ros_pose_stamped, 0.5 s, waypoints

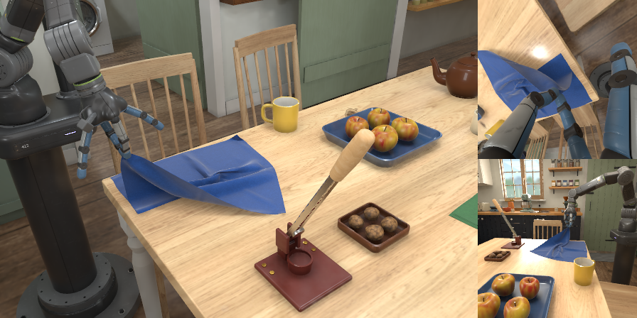R 544 133 140, 13 21 -97, -98 -12 -16, 0, tips 0 -7 149, 103 0 138, -2 6 151, -103 0 138. Camera 1381 -106 603, -72 47 -51, 56 82 -4
pose: {position: {x: 0.5435, y: 0.1329, z: 0.1400}, orientation: {x: -0.748, y: 0.652, z: 0.019, w: 0.121}}
gripper: {position: 0.0000}
thumb: {thumb_x: 0.0000, thumb_y: -0.0072, thumb_z: 0.1493}
index: {index_x: 0.1032, index_y: 0.0000, index_z: 0.1381}
middle: {middle_x: -0.0019, middle_y: 0.0063, middle_z: 0.1514}
ring: {ring_x: -0.1029, ring_y: 0.0000, ring_z: 0.1379}

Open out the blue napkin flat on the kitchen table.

pose: {position: {x: 0.4536, y: 0.1314, z: 0.0520}, orientation: {x: -0.831, y: 0.555, z: 0.002, w: 0.023}}
gripper: {position: 0.0004}
thumb: {thumb_x: 0.0000, thumb_y: 0.0022, thumb_z: 0.1446}
index: {index_x: 0.1035, index_y: 0.0000, index_z: 0.1375}
middle: {middle_x: -0.0003, middle_y: -0.0054, middle_z: 0.1454}
ring: {ring_x: -0.1027, ring_y: 0.0000, ring_z: 0.1376}
